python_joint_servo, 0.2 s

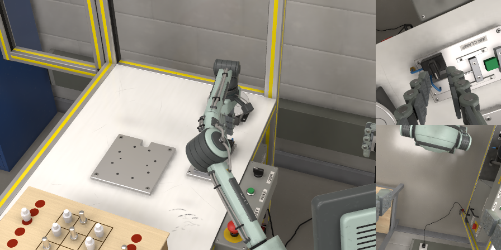R joints 149 9 -86 72 -34 115 -102, 330 44 401, 0 0 -100, 0 100 0, 116. L joints -45 135 23 57 132 -85 71, 599 527 91, -1 0 -100, -98 18 1, 25. Torso joints 228. Camera -692 83 1398, 67 30 -68, 37 -93 -4
right.servo_j([2.593, 0.154, -1.500, 1.250, -0.601, 2.007, -1.772])
right.gripper.move(0.116)
left.servo_j([-0.777, 2.352, 0.405, 0.990, 2.297, -1.484, 1.233])
left.gripper.move(0.025)
torso.move(0.228)

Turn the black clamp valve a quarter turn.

right.servo_j([2.592, 0.154, -1.500, 1.251, -0.601, 2.006, -1.772])
left.servo_j([-0.794, 2.358, 0.411, 0.984, 2.301, -1.476, 1.322])
